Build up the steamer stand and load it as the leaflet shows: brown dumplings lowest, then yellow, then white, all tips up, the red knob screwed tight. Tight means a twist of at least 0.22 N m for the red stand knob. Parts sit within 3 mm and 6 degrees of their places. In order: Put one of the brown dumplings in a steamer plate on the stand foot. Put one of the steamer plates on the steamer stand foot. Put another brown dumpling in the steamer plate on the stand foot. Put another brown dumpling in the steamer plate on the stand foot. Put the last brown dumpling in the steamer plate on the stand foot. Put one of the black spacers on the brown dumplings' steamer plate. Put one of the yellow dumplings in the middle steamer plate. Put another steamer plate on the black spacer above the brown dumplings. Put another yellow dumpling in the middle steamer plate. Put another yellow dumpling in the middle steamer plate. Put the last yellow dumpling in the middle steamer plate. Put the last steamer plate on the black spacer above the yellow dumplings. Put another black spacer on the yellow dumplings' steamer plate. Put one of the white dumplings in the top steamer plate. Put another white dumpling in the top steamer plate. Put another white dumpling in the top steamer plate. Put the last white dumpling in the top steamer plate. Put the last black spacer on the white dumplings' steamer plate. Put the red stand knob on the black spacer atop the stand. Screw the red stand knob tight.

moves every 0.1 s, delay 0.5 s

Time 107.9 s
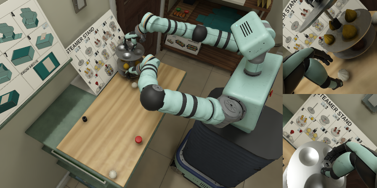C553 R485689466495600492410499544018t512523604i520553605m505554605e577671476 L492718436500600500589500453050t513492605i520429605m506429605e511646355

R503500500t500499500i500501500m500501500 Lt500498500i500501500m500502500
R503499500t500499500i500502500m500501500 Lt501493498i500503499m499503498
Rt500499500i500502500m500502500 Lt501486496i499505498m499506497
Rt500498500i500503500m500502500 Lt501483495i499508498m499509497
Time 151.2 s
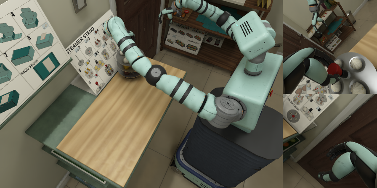C553 R538692530500600500412500547043t513512604i520567605m505568606e625681524 L485684466500600500450500414027t514480604i520440605m505441605e517661395

L502498497501454500500t499503500
L502498499501452500500
L502499500501452500500
L502499500501451500500t499501500
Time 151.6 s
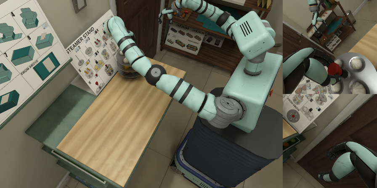C553 R538693531500600500412500547043t513512604i520567605m505568606e625681524 L485684466500600499456499410032t514482604i520438605m505438605e515663392

L502498499501451500500
L501498499501452500500
L501498499500452500500
L501498499500451500500
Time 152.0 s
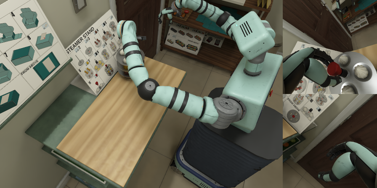C553 R538692530500600500412500547043t513512604i520567605m505568606e626681524 L485684465500600499519499402038t514486604i520435605m506435605e509662376

L502498500500451500500
L502498500499451500500
L501498499499452500500t500497500i500503500m500503500
L502497499500458501500t500491500i500509500m500509500
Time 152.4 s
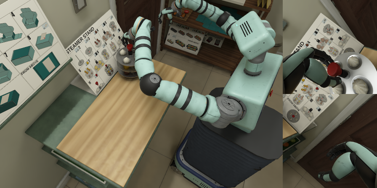C553 R538692530500600500412500547043t513512604i520567605m505568606e625681524 L485684465501600500585500448039t513486604i520435605m506435605e513651380

L502497499500467501500t500498500i499502500m500502500
L502498498499482500500t500495499i499502499m500501499
L502499497499494500500t501491498i499501499m500501498
Lt502487497i500504499m500504498
